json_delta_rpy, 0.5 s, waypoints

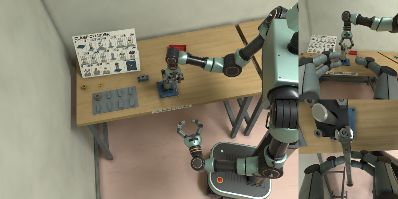R 544 -181 1021, -1 1 -100, -93 -37 1, 8, tips 0 -14 130, 12 11 130, -12 11 130. L 422 95 1080, 37 -92 11, -93 -37 0, 29, tips 0 24 129, 12 -23 131, -12 -23 131. Base. Camera 371 761 2317, 19 -52 -84, -97 -21 -9

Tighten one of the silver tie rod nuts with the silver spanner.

{"right": {"position": {"x": -3.5, "y": -2.8, "z": 6.0}, "rotation": {"roll": 0.6, "pitch": -0.1, "yaw": 4.4}, "grip": 0.00, "thumb": {"thumb_x": 0.0, "thumb_y": 8.5, "thumb_z": -5.3}, "index": {"index_x": 0.0, "index_y": -8.0, "index_z": -4.0}, "middle": {"middle_x": 0.0, "middle_y": -7.0, "middle_z": -3.7}}, "left": {"position": {"x": -0.1, "y": 0.0, "z": 0.1}, "thumb": {"thumb_x": 0.0, "thumb_y": 0.4, "thumb_z": -0.8}, "index": {"index_x": 0.0, "index_y": -0.2, "index_z": -0.4}, "middle": {"middle_x": 0.0, "middle_y": 0.1, "middle_z": -0.4}}}
